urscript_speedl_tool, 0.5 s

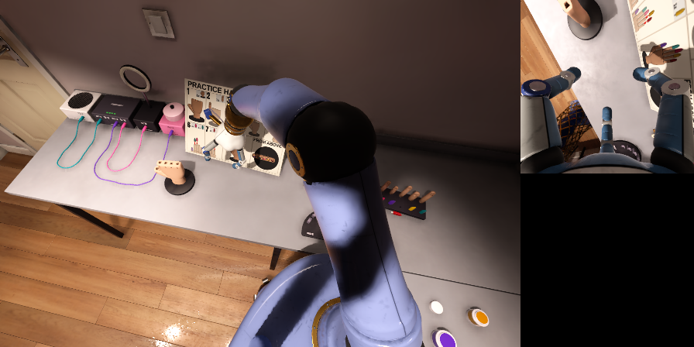R -118 612 437, -33 94 6, 87 28 41, 84, tips 0 -51 147, 43 25 146, -43 25 147. Base. Head 33 59. Camera 823, 0 86 51, 100 0 0

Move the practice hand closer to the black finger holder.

speedl(in_tool([0.080, -0.235, 0.125, 0.19, 0.01, -0.06]), a=5)
rq_move(103)
set_thumb([0.000, 0.000, 0.000])
set_index([0.000, 0.000, 0.000])
set_middle([0.000, 0.000, 0.000])
set_base([0.000, 0.000, 0.000])
set_head([0.00, 0.00])
